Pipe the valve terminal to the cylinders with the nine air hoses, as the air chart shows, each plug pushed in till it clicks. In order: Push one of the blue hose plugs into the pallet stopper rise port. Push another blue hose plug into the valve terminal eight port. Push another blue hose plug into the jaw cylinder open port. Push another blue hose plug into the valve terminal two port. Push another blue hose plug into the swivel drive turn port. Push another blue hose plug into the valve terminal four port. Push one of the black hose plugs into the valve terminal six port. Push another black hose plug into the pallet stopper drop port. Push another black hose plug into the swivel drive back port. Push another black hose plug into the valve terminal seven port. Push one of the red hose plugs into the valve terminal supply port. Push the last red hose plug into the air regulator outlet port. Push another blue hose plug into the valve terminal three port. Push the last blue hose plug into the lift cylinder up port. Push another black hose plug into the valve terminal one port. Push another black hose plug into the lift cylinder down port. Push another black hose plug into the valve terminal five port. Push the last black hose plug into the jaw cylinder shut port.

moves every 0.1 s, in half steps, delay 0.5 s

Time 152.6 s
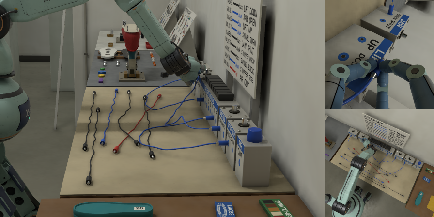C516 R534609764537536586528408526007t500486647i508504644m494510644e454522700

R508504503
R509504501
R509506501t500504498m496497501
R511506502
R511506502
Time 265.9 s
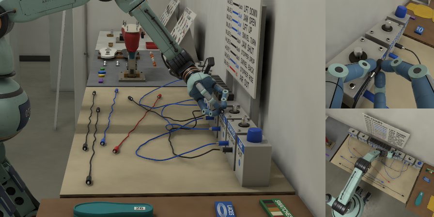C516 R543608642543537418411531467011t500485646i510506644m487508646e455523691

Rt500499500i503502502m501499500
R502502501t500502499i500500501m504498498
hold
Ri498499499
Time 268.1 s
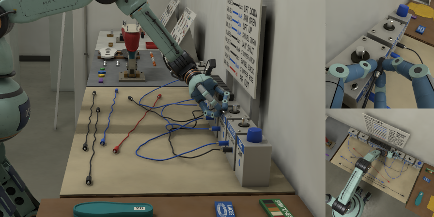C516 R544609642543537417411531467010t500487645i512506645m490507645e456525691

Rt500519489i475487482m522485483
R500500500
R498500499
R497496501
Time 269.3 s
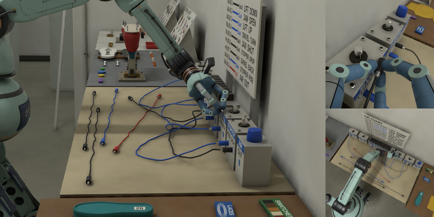C516 R543608642544537418411530466009t500487645i511506645m490507645e455523691

R477502483480470509500
R480508483483470508500
R481510481483470508500
R483512482483470508500t500514492i482490488m516488488
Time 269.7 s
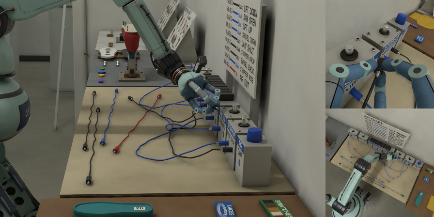C516 R537605639555532422416523450009t500487645i511506645m490507645e452515688

R487514483482470510500
R489516484482472510500t500513493i483491489m515489490
R489520484483472508500
R492520483483470508500
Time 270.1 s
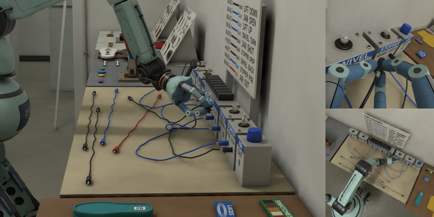C516 R533606636568526431427511432009t500487645i511506645m490507645e451512684

R495518485483468508500t501514492i482490488m516488489
R497518489483470508500t501516491i480489486m519487487
R499518494483470508500t501514492i482490488m516488489
R501516498483468508500t501513493i484491489m515489490
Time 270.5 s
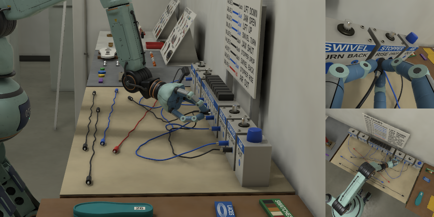C516 R530609633580523444443496418008t500487645i510506645m490506645e451513676

R500518500482468510500t501515492i481489487m517488488
R503520499482470510500t501517490i479488485m520486485
R506518499483470508500t501519489i477487483m522485483
R506520499483470508500
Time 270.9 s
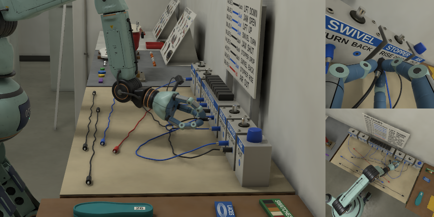C516 R529613631589523460464481409008t500487645i510506645m490506645e450516667

R507524500483470508500
R512524500483472508500
R519522500486476508500
R523518500490482505500
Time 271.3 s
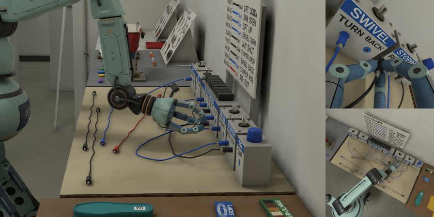C516 R530618632594525478488466407008t500487645i510506645m490506645e449519659

R522512499493490503500
R514506500499494502500t501517490i481488486m519487486
Rt500513493i484490490m517490489
R500500500500500500500
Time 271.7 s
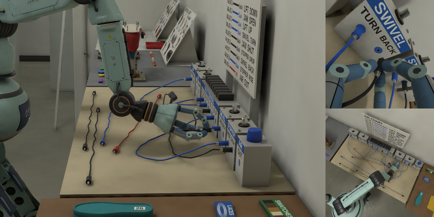C516 R532623632596529495509454412008t500487645i510506645m490506645e448522653

hold
hold
hold
R503500499
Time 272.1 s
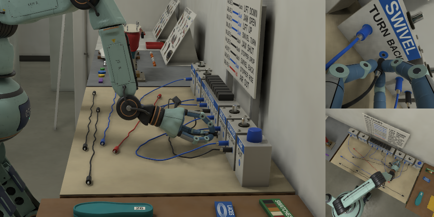C516 R536625632595531501517452414008t500487645i510506645m490506645e448526650

R506500499
R507502500
R509502501
R509500501
R507500500
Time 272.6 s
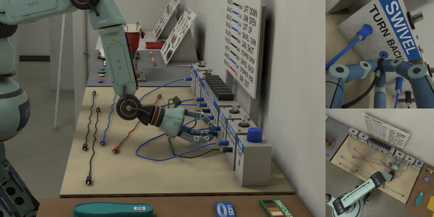C516 R537625632595531501517451414008t500487645i510506645m490506645e448526651

R506500499
R504500500
R506500502
R507500500
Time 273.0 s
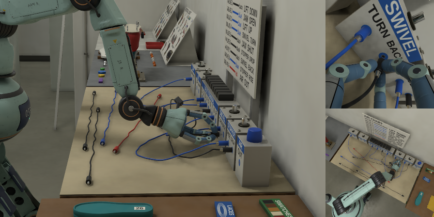C516 R538625632595531501517451414008t500487645i510506645m490506645e449527651

R509500501t500516492i481489487m519488487
Rt500518490i479488484m522487484
Rt500520489i477486482m524486482
hold
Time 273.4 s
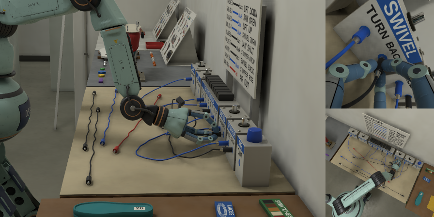C516 R539625632595531501517451414008t500487645i510506645m490506645e449527651

hold
R507500500
R512500500
R512500500
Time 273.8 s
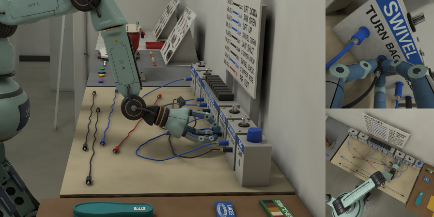C516 R540625632595531501517451414008t500487645i510506645m490506645e449527651

R513500501
R516500501
R516502501
R513502501
hold
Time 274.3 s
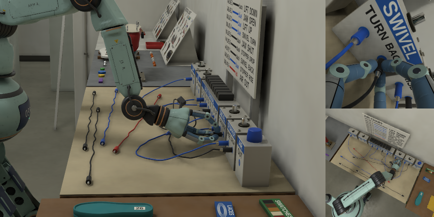C516 R540625632595531501517451414007t500487645i510506645m490506645e449527651

hold
R507500500
R504500500
R500500500
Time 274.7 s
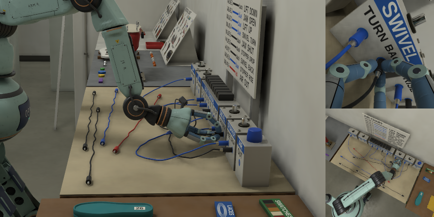C516 R541625633595531501517451414008t500487645i510506645m490506645e449528652

R498500499
R496500500t500517490i480488485m521487485
R493500500t500514493i484491490m517490489
Rt500515492i483490488m518489488
Rt500517491i480488486m521488486
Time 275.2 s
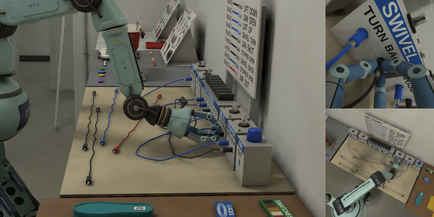C516 R541625633595531501517451414008t500487645i510506645m490506645e449528652

Rt500519489i477487483m523486483
Rt500520488i476486482m524485482
hold
hold
R497502498t500518490i479487485m522487484
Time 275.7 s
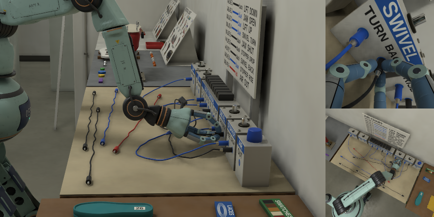C516 R541625633595531501517451414008t500487646i510506645m490506645e449528651

Rt500509495i489493493m511493493
R492500497t500498500i502501500m498500500
R481496497t500494501i506504501m493503501
R461488502500498500500t500494501i507504501m493504501
R450474509497492501500m493503501
R458456521495482504500t500498500i503501501m497501501
R470444533494470506500t500501500i500500501
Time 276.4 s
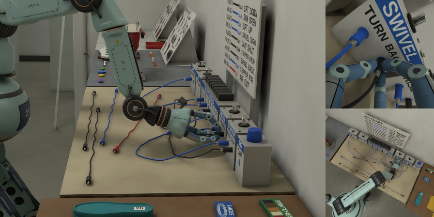C516 R541625632595531501517451414009t500487646i510506645m490506645e449528651

R479444534491464506500t500501500i499500500m501500500
R482452536491464506500i499500500
R483464542491464506500
R480474551491464506500
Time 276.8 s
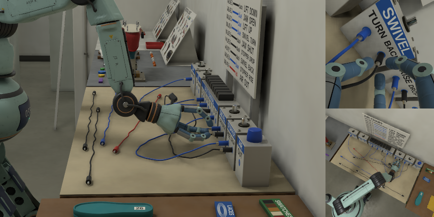C516 R532621634595532505521450416023t500480647i517510646m483510646e447523650

R474486559491464506500
R469498568493464507500
R466500576493462507500
R465500582490462508500
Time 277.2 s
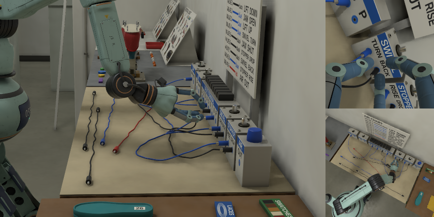C516 R528610642590536525542447427022t500481647i517510647m483510647e441510650

R466502580490464508500
R468506581491466506500
R466508580493466507500
R464508584493466507500
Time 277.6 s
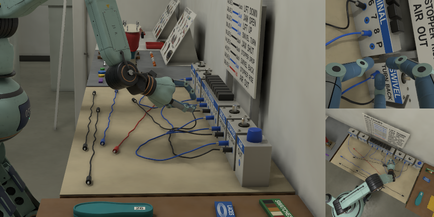C516 R520608659576544548565445447022t500481647i517510647m483510647e439504653

R465508586494468506500
R467506586492470505500
R469502587491470506500
R469500587493470507500
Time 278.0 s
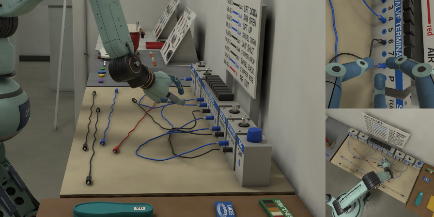C516 R512609677560551562578446469022t500481647i517510647m483510647e439501659

R467502586494470506500
R465504586494470506500
R463506585494472506500
R463506588494472506500
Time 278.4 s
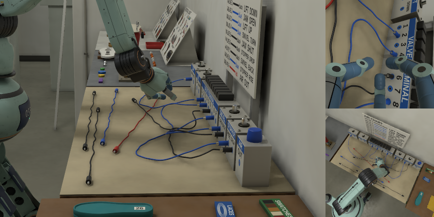C516 R505611694544556570584448489022t500481647i517510647m483510647e440499665

R465504586492472505500
R465506586492472505500
R466508587494472506500
R467510586494472506500
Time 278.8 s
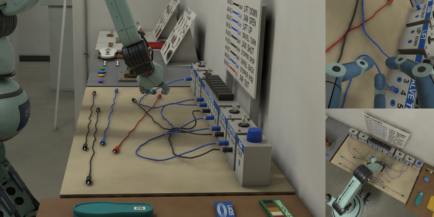C516 R497611713526562574587452510022t500481647i517510647m483510647e441497675

R466514585494472506500
R465520582494472506500
R468540577494474506500
R475556567495478504500
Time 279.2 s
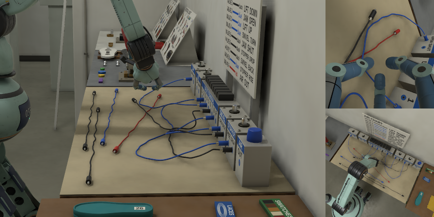C516 R489613733507567574584456531022t500481647i517510647m483510647e441496686

R479560553496482502500
R483554539496486502500
R487536525497492501500
R493518515500496500500
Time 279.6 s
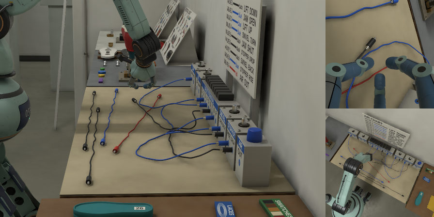C516 R481617751489570571577461550022t500481647i517510647m483510647e442499697

R498508506500498500500
hold
hold
hold
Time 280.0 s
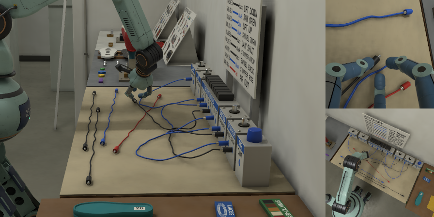C516 R476630762478572566571465562022t500481647i517510647m483510647e447510708

R498500499
R498502496
R496504495
R496504495
R493504496
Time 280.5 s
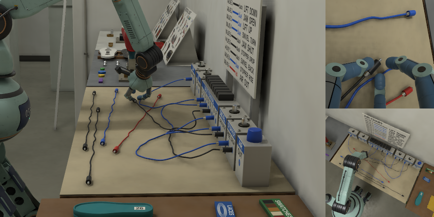C516 R476631763477572566570465562022t500481647i517510647m483510647e448511708

R490502496
R490498496
R489498495
R490500494502500501500
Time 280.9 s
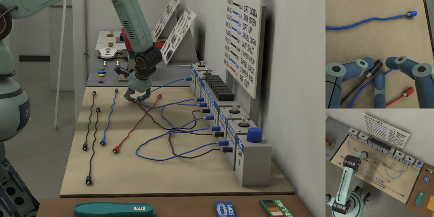C516 R475632762477572566570465562022t500481647i517510647m483510647e448511708

R492500495503500502500m500499500
R490500496505500503500
R489500495510500504500
R490502494514500504500
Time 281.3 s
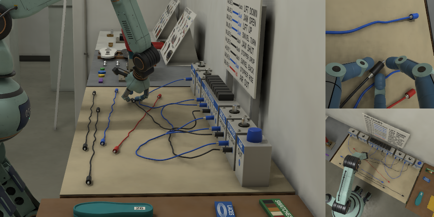C516 R473632761477572566570465562022t500481647i517510647m484510647e447510708

R492502495517500506500
R489502495521500508500
R492502495519500507500
hold
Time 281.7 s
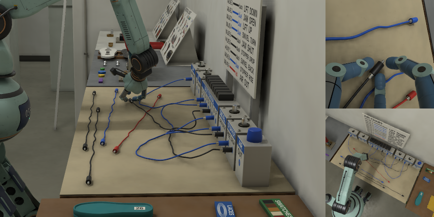C516 R471632761476569568571464561022t500481647i516510647m484510646e448510707

hold
R499500502
hold
hold
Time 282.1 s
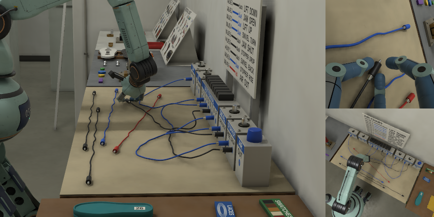C516 R468632760473557577573459555022t500481647i516510647m484510646e451516703

hold
R502500501502494501500
R506500502503486499500
R508504503501482498500
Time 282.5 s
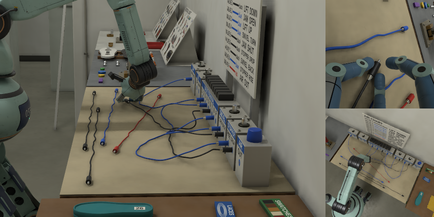C516 R468632760473556578573459555022t500481647i516510647m484509646e452517703

R506506502500484500500
R503506499500492500500
R500504500
R500506500
R500506500
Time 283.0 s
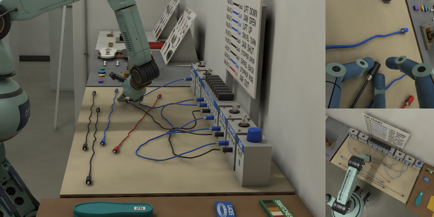C516 R469632760468556577569458559022t500481647i516510647m484509646e452519703

R500504500
Rt500499500
hold
hold
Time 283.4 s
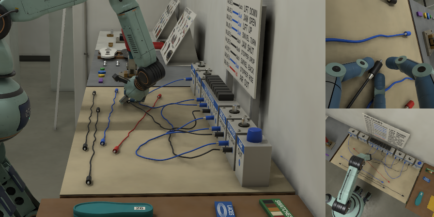C516 R469633760464556575566458563022t500481647i516510647m484509646e453521704

R502504501t500501500i498499499m501499499
Rt500504499i494496498m505497498
hold
Ri495497498m504497498
Ri498499499m503498499
Rm502498500
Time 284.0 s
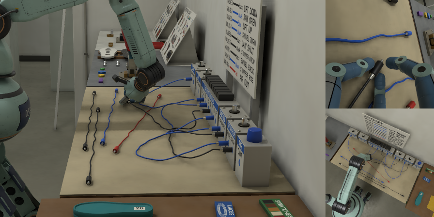C516 R469634760464555575566458563021t500482646i516510647m484509646e453522704

hold
hold
R500492500m502497499
R501482498
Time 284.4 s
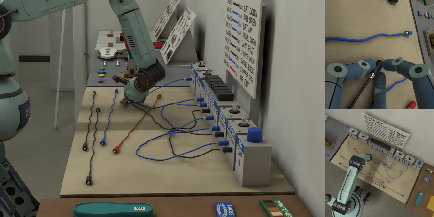C516 R469634760464556575566458563013t500485645i511506645m487508645e453522704

R502466497
R509454494500500496500
R523446491503506488500
R535442489507510481500
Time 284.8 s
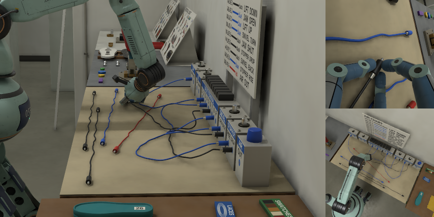C516 R469634760464556575566458563012t500485646i511506644m487508646e453521704

R546444491509510475500
R554448494508512472500
R555452499509512475500
R557454503508512476500
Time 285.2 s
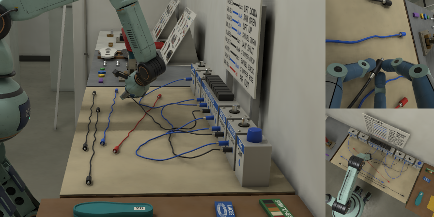C516 R470627759465556575565457563012t500485646i511506644m487508646e451516703

R558460506507510478500
R560462510508510479500
R564466512508510479500
R566470511506510480500
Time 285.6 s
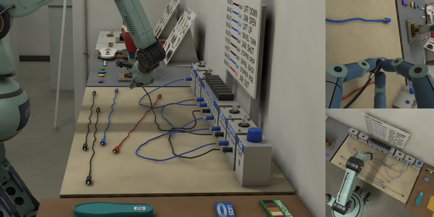C516 R482614757484556581560441553012t500484646i511506644m487508646e446504698

R568480512507510478500
R570490513507510478500
R573494515507512478500t500502499m501497498
R573498515508512479500
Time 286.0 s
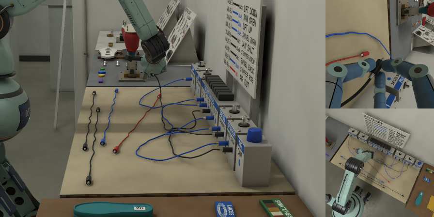C516 R494606759497554584554430546012t500484646i511506644m487508646e445502698

R571506514508512476500t500503499i499499500m502496498
R570516513508512476500
R557526510506510483500
R542532505505508489500m503497499
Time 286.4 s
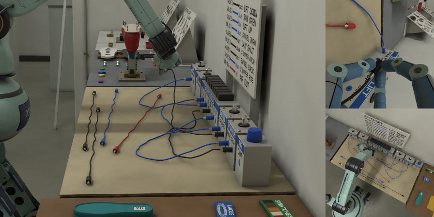C516 R511601762513548587544419539012t500484646i511506644m487508646e447506699

R528526501503504492500
R517516499
R507506500501502498500m502497499
Ri501501500
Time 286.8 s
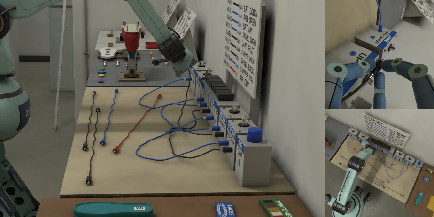C516 R526601764526541587534411532012t500485646i510506644m487507645e450513700

hold
R500500500
hold
R504504498
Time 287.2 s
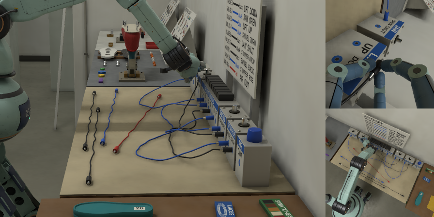C516 R533606765531538587529409529011t500485646i510505644m487507646e454521700

R508506495
R509506494
R508506495
R505506496
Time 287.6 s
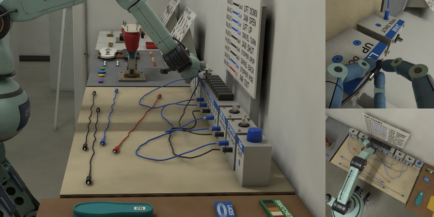C516 R533607765531537587529409528012t500485646i510506644m487507646e454521700

R506504499t500502499m500497499
R507506500t500501500
R507506500
R506506499t500502500
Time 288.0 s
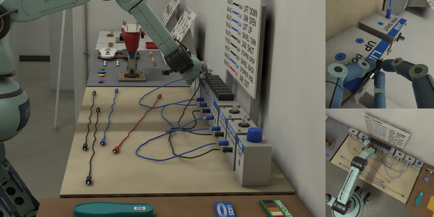C516 R534608764531537587529409528012t500485646i511506644m487508646e454523700

R503504499
R503504499i499499500m501500500
hold
R503502502
